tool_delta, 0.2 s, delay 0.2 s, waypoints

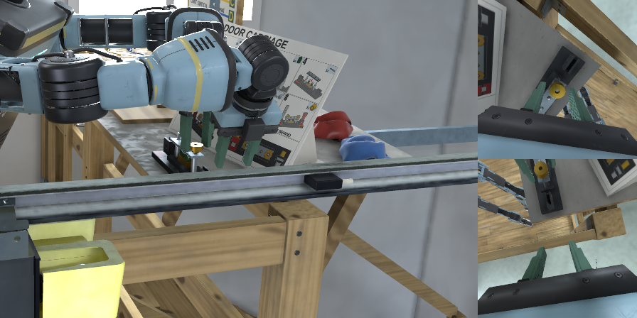R 26 447 1358, -15 93 34, 91 0 41, 45. L -48 473 1520, 0 100 1, -71 1 -71, 45. Base. Camera 555, 2 31 95, 100 -8 0

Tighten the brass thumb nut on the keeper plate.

R500500500 L500500500500500416500 B500500500
